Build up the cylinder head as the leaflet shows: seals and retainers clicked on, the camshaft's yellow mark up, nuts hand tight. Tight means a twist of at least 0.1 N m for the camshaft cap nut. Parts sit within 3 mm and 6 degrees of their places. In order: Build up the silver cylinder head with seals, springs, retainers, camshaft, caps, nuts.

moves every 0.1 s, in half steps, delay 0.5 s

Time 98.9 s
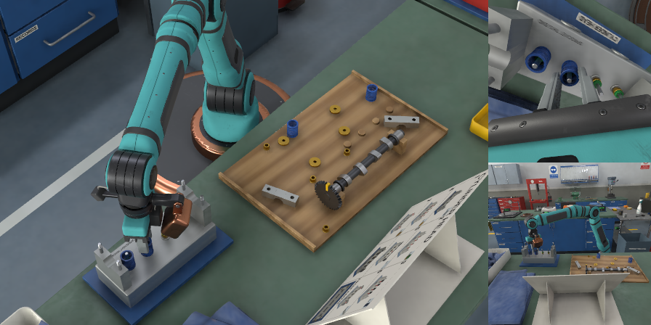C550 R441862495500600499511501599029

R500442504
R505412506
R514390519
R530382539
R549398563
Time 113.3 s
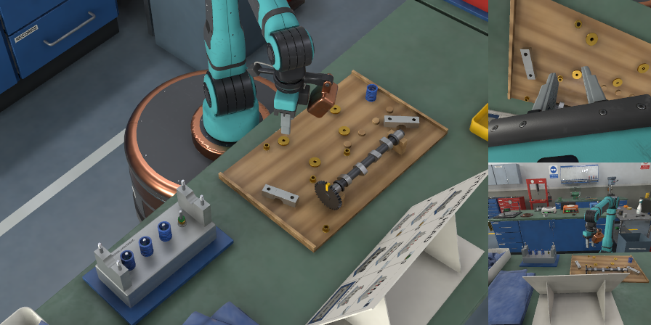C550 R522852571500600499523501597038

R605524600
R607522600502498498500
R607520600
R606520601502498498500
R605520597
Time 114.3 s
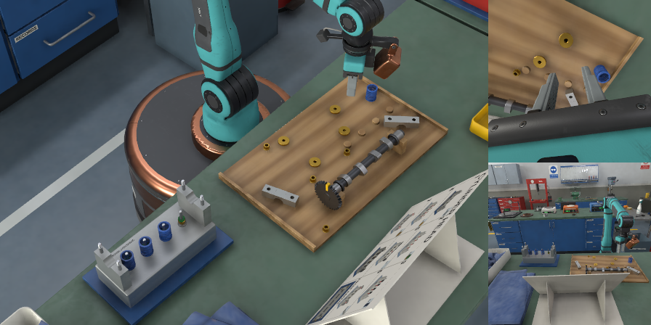C550 R563862610500600499520501598038

hold
hold
hold
R498510498
R500520498
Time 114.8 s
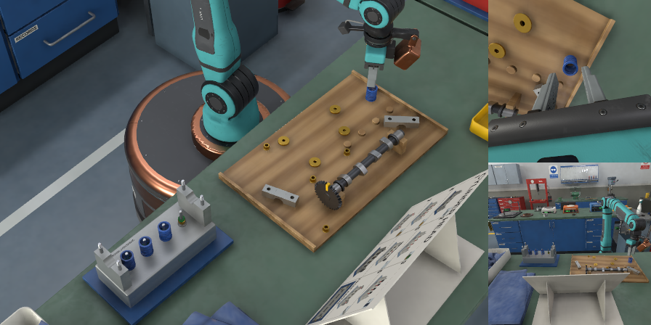C550 R576868621500600499520501598038

R499534496
R500538498
R498538498
R498534500
hold
R498512502
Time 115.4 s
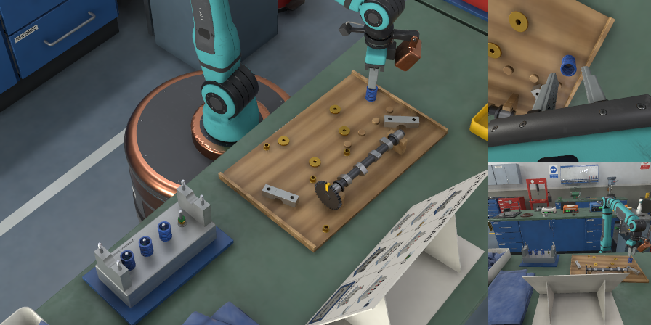C550 R576869621501600500520500598038

hold
R500500500500500500462
hold
hold
hold
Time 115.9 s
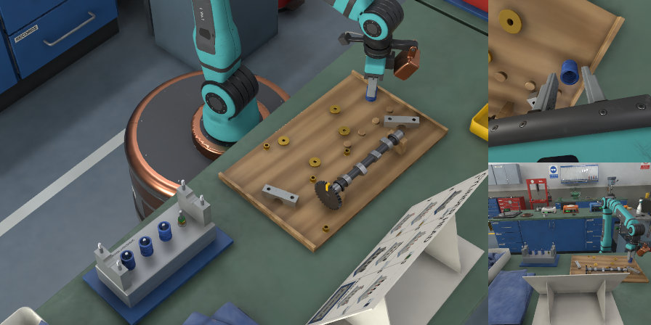C550 R576877621501600500520500598038

R498496502
R498482500
R498464500
R498450500
R498446502
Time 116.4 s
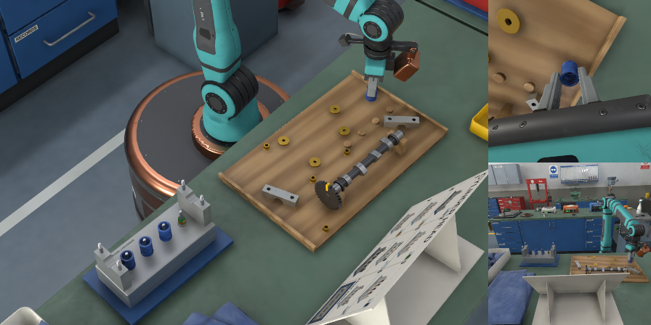C550 R576877621500600500520500598027

R498458502
hold
hold
hold
hold
hold
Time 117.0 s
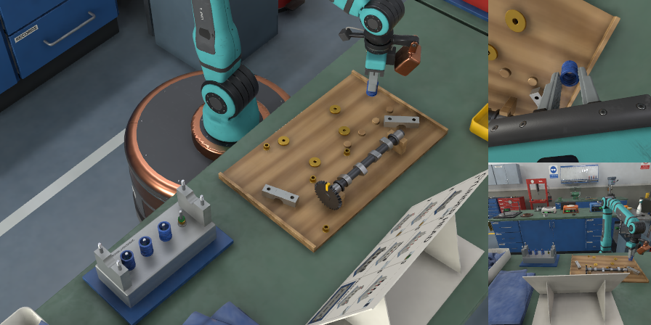C550 R576871621501600500520500598027

R490486492
R478476482500498500500
R455468460500496500500
R431466438500492500500
R409464417500488500500
R396464405498482500500
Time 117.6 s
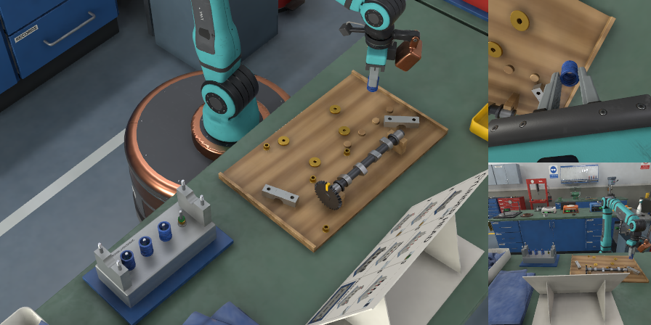C550 R576868621500600500520500598027

R389464398498478502500
R385464398498474502500
R385464397498472502500
R385464398498470502500
R385464398498470502500
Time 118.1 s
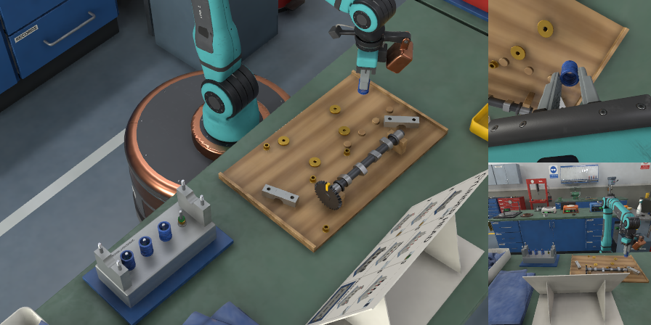C550 R568863613501600500516499599027

R385466397498470502500
R383466396498470502500
R381464395500470502500
R380464398500470502500
R380466398500470502500
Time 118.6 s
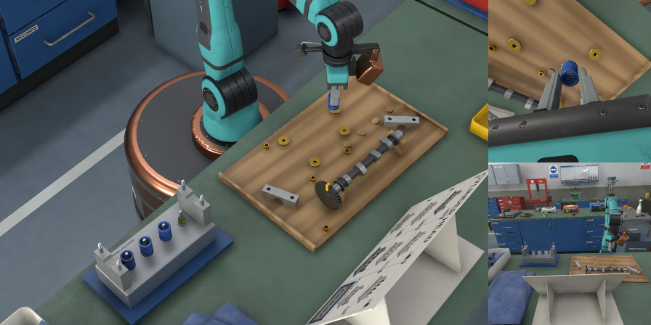C550 R546857593501600500499500600027

R383466399498470502500
R383464400500470502500
R384462400499470502500
R385460399499470502500
R386462397499470502500
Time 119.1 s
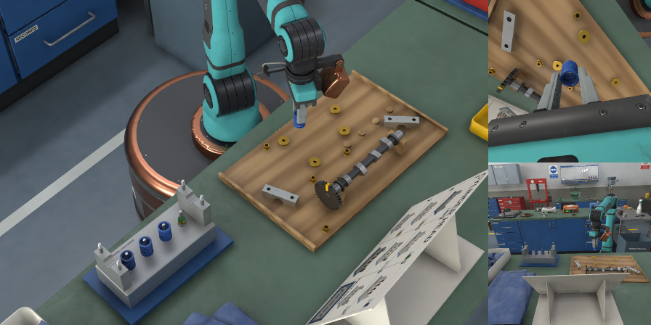C550 R524850573501600500479500598027

R388464396499470502500
R391466396499468502500
R390466395499468502500
R389466397499470502500
R388468398499472502500
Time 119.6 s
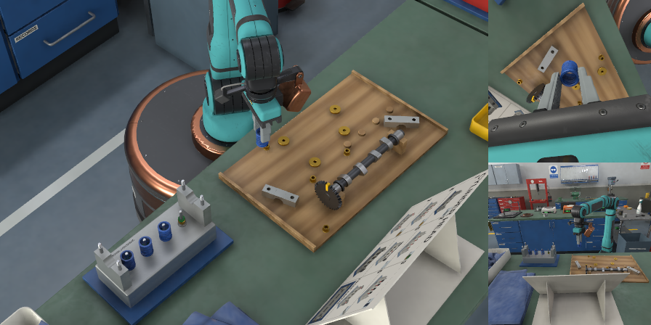C550 R502843553502600501460500592027

R386476401499474502500
R390492407499478502500
R408530423499484502500
R431564442499490501500
R458578463499494501500
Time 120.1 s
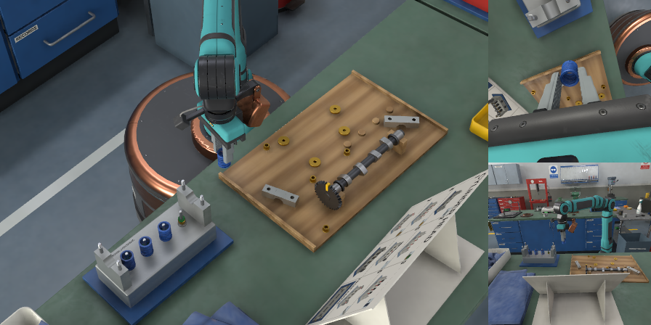C550 R481836532501600501442500581027

R477572481
R490548493
hold
hold
hold
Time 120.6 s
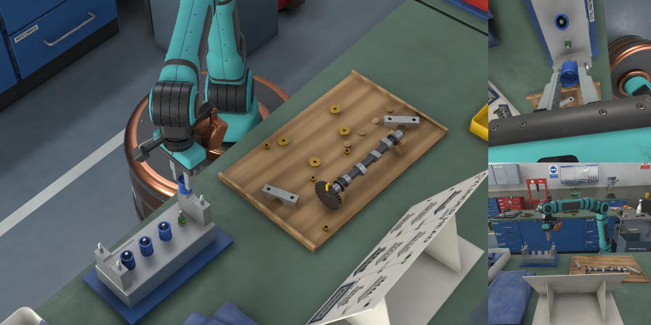C550 R461838515501600501431500573027

hold
hold
R499508504
R500520506
R500534506
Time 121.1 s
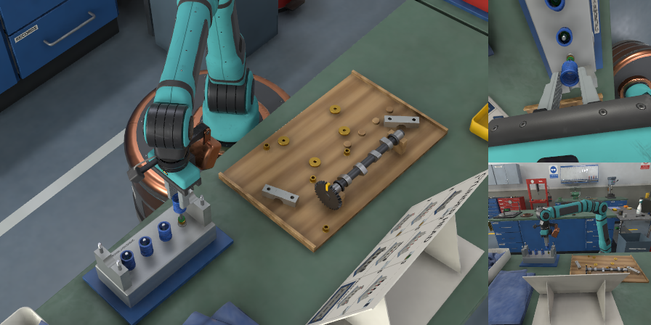C550 R459848512500600500430500572027

R500544506
R501544504
R501542504
R500536503
R497534506
R497530506
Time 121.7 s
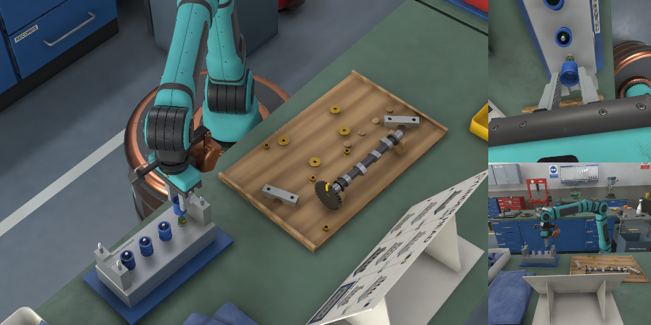C550 R459851512500600500430500572027

R499524504
hold
R499506501
hold
hold
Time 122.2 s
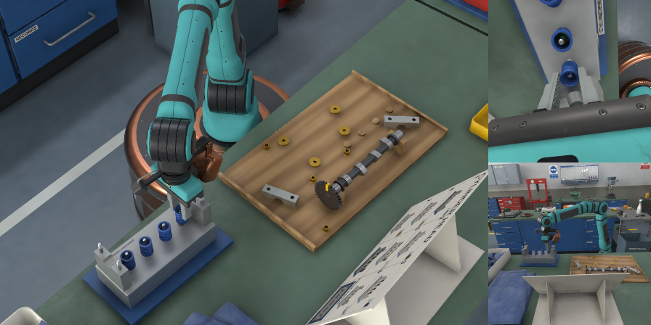C550 R459859513500600500430500572027

R499502501500500500515
R500502503500500500508
hold
hold
hold
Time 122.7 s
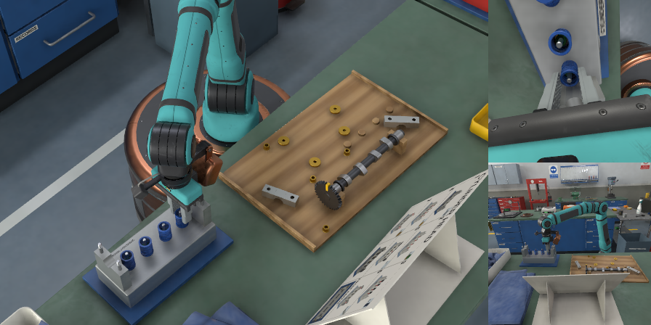C550 R459862513501600500430500572027

hold
hold
hold
R499488501
R499472501
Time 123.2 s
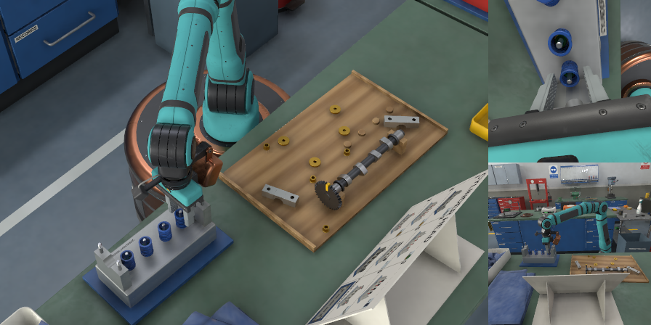C550 R459863513501600500430500572042

R500444506
R502412510
R513392524
R530386543
R552406567
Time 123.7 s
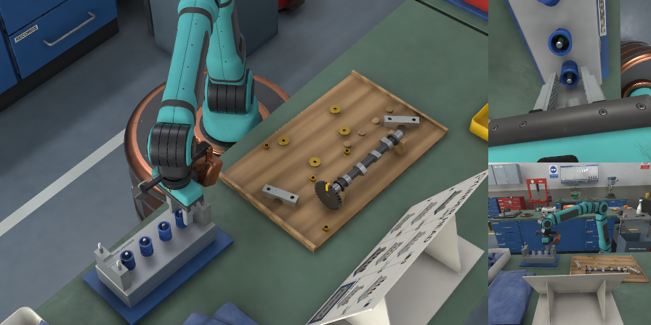C550 R459862513501600500430500572035

R572442590
R583482601500500500504
R589514606
R589532607
R587538608
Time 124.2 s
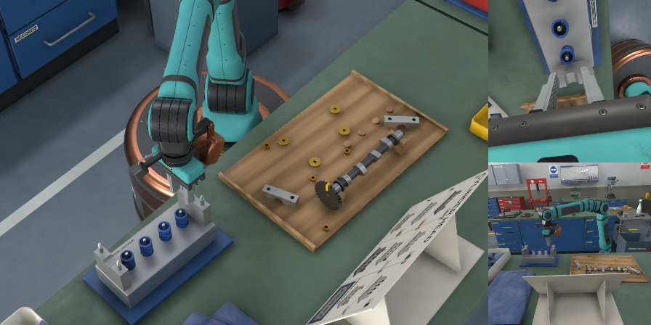C550 R461845516501600500430500572035

R588542608
R589544609
R589546609
R589544609
R588542611
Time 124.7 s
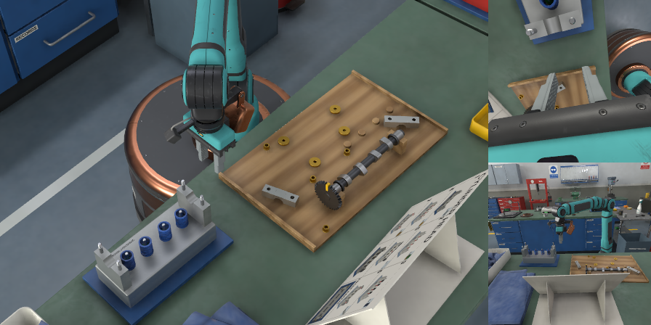C550 R478844535500600500430500572039

R588542611
R589542609
R589544609
R582548602
R569552587
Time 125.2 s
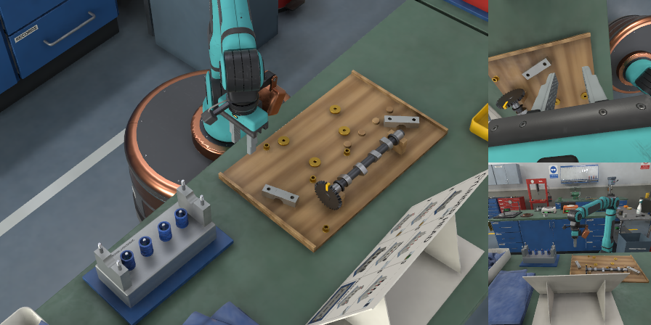C550 R495853556500600500430500572039

R550556566
R530556541
R514546520
hold
hold
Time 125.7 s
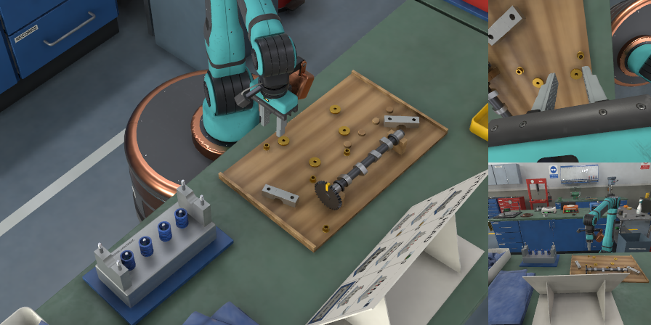C550 R512862576500600500430500572039

R500502503
hold
hold
R500510503
R499524504
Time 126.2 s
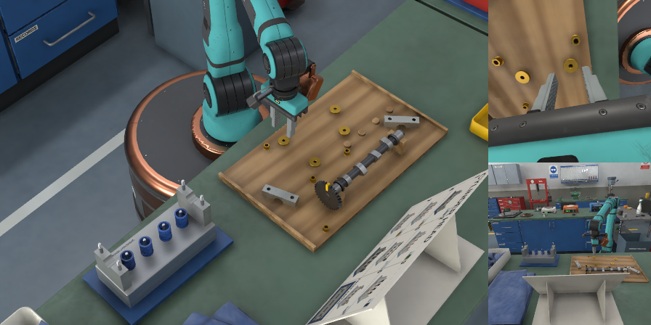C550 R518872583500600500430500572039

R500540506
R503548506
R503548506
R501542504
R499526504
hold
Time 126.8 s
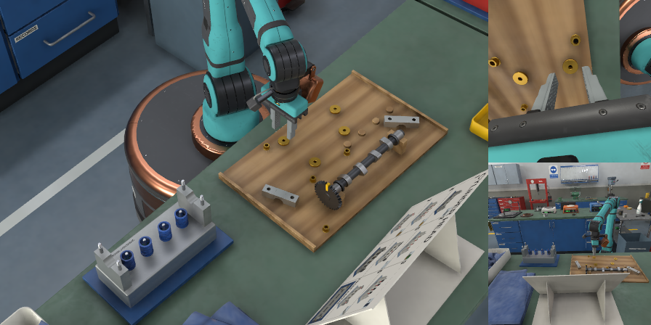C550 R518874583500600500430500572039

hold
R499500501500502500461
hold
hold
hold
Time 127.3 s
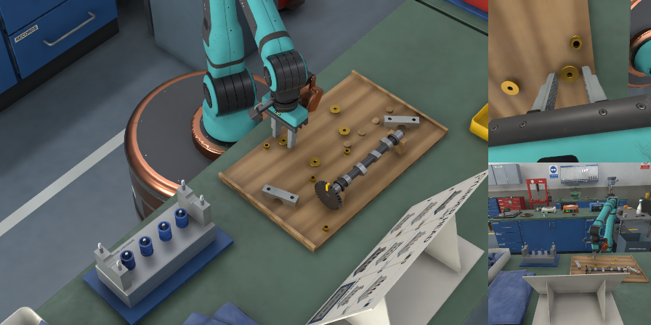C550 R518882584500600500430500572039

R499496501
R499482501
R500464503
R500450503
R500446503
R500460503
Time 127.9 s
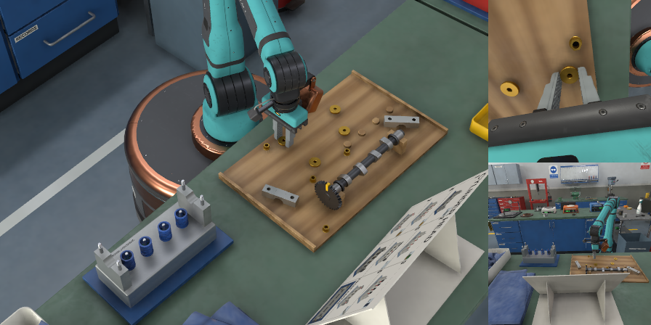C550 R518883584500600500431500572028

R499474501
hold
hold
hold
hold
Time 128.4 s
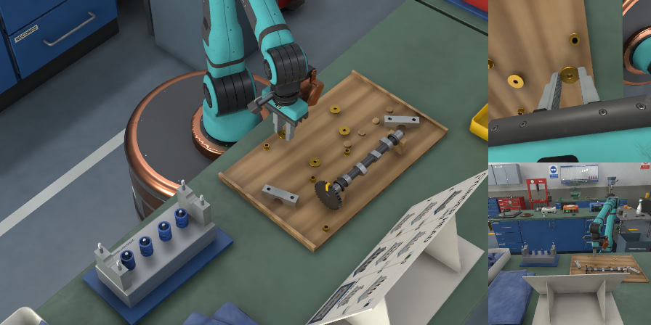C550 R518876584500600500431500572028

R499480501
R499458499
R490426490
R477402478
R457396458
R438406438
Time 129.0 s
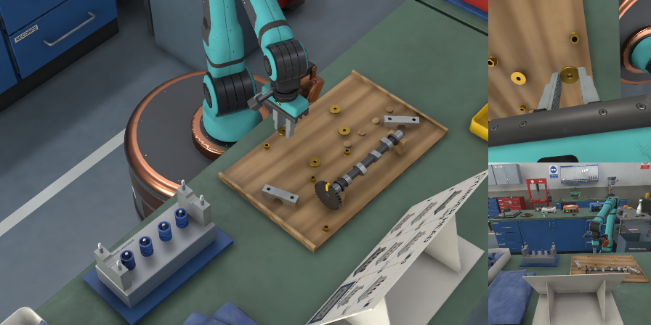C550 R518874584500600500431500572028

R421428418
R409446404
R403458396
R402464394
R402466392
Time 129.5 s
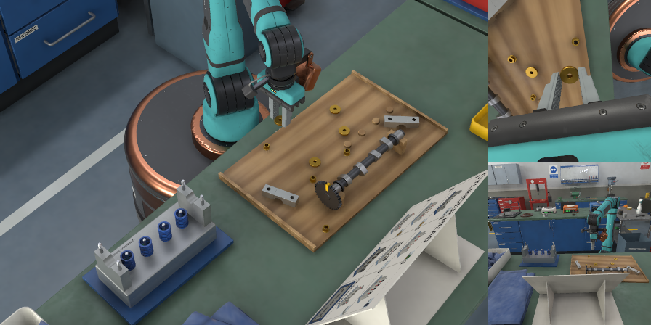C550 R514859580501600500431500572028

R402468389
R397468387499498501500
R396470389
R396470389
R401470390
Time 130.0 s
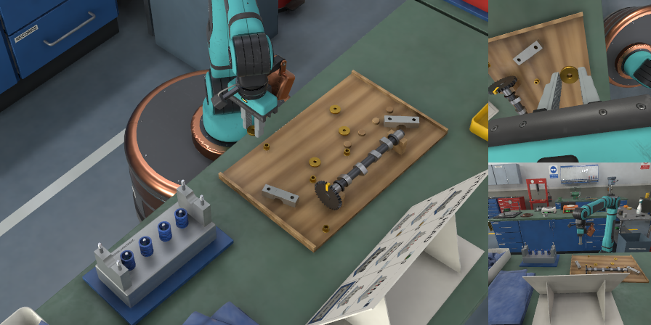C550 R497849561501600501431500572028

R403468391
R403468391
R401468389
R401468389
R398468389
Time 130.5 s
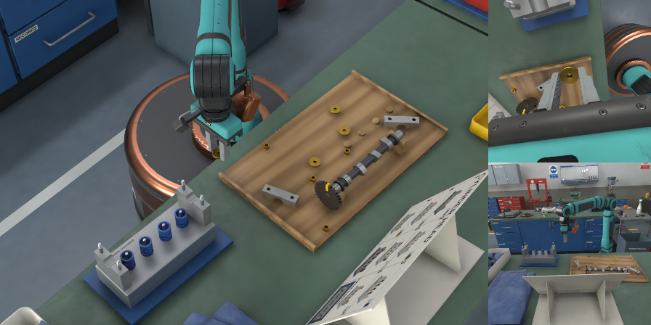C550 R478843539501600501430500572028

R400468393
R399470395
R400474396
R404494401
R411518408
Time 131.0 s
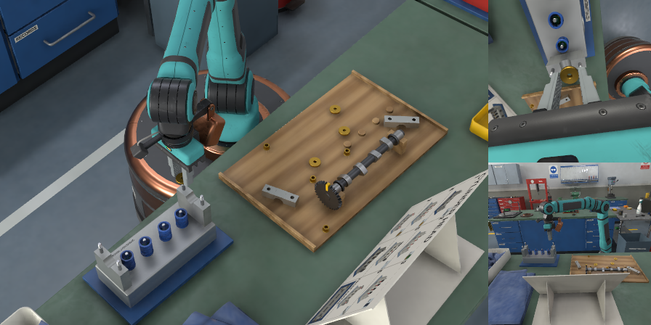C550 R459837517501600501430500572028

R427556426
R446584444
R467596468
R484592485
R493566496
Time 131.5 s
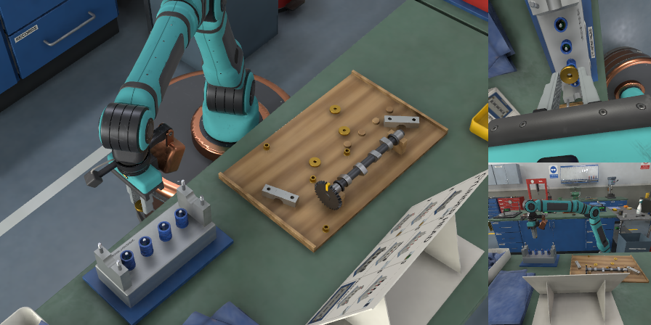C550 R440833496501600501430500572028

R497542500
R499522501
R499514501
R500510503
R500508503
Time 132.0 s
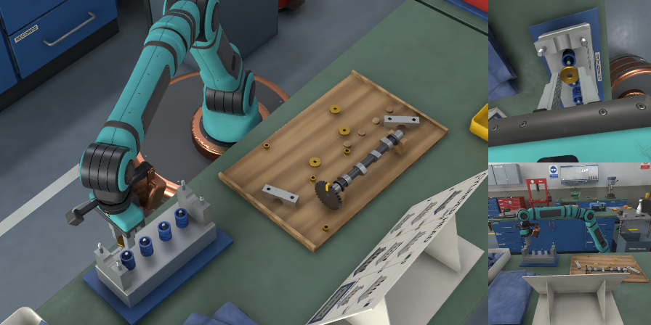C550 R432849486501600500430500572028

R500504503
hold
hold
hold
hold
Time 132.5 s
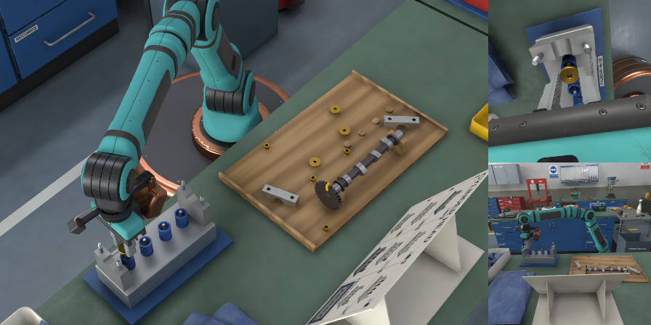C550 R432854486500600500430500572028

hold
hold
R499496504
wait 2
R499502504
R500508503
R500514503
R500516503
R499516501
R497516503
R497522503
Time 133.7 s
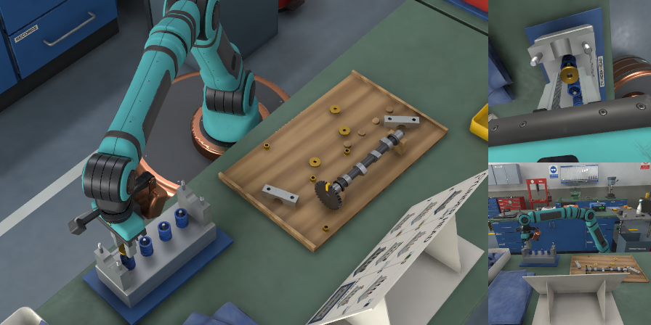C550 R432855486500600500430500572028

R499520504
R499510504
hold
R499500504
R499496504
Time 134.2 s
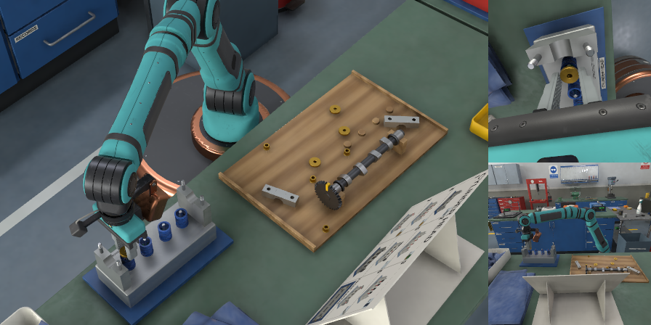C550 R432857486500600500430501572028

R499494504
hold
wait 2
R499494504500500500515
R499494504500500500508
hold
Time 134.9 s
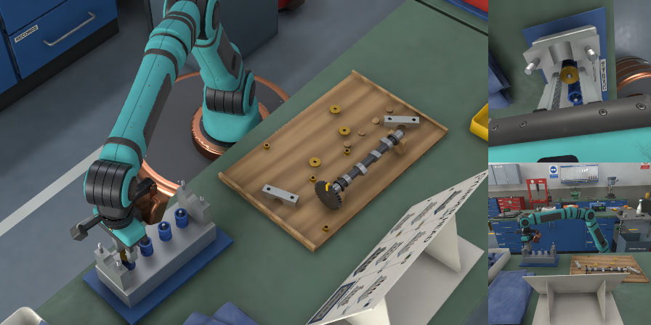C550 R432859486501600500430500572028

hold
R499488501
R499470501
R501440504
R509406508
R526386522500502500500
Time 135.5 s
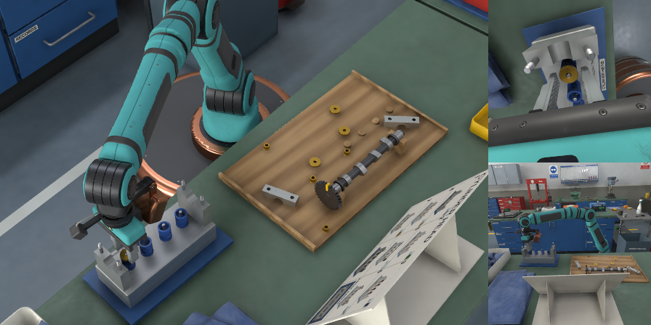C550 R432859486501600500430500572036

R550382541500504500500
R576402560500508500500
R600434577500512500500
R613468588500514500504
R620496591500514500500
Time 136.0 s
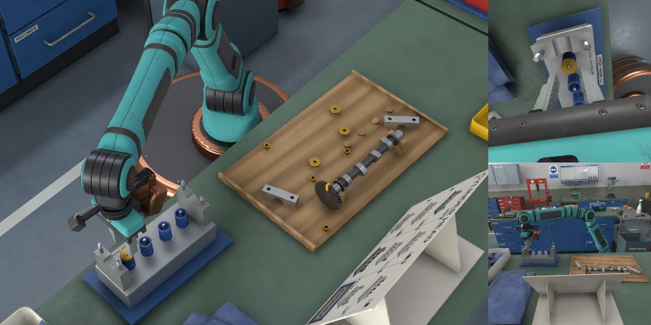C550 R432850487501600500430500572036

R621512593500514500500
R624520595501516498500
R624524598501516498500
R622524600501516498500
R622526600498516499500
